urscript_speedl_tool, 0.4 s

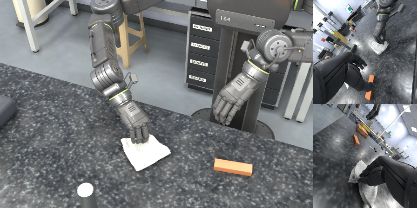R -39 809 700, 14 98 -15, 65 -20 -73, 0, tips 12 33 105, 18 44 106, 4 43 107, -11 38 102, -23 40 92. L 181 689 682, 0 100 0, 85 0 53, 49, tips 13 -8 104, 18 -70 105, 3 -70 105, -10 -70 102, -23 -72 92. Camera 836, 0 70 72, 100 0 0

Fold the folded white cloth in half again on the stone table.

speedl(in_tool([-0.004, 0.026, -0.024, 0.05, -0.01, 0.00]), a=5) # right
rq_move(255) # right
set_thumb([0.000, 0.000, 0.000]) # right
set_index([0.000, 0.000, 0.000]) # right
set_middle([0.000, 0.000, 0.000]) # right
set_ring([0.000, 0.000, 0.000]) # right
set_little([0.000, 0.000, 0.000]) # right
speedl(in_tool([0.000, 0.000, 0.000, 0.00, 0.00, 0.00]), a=5) # left
rq_move(99) # left
set_thumb([0.000, 0.000, 0.000]) # left
set_index([0.000, 0.000, 0.000]) # left
set_middle([0.000, 0.000, 0.000]) # left
set_ring([0.000, 0.000, 0.000]) # left
set_little([0.000, 0.000, 0.000]) # left
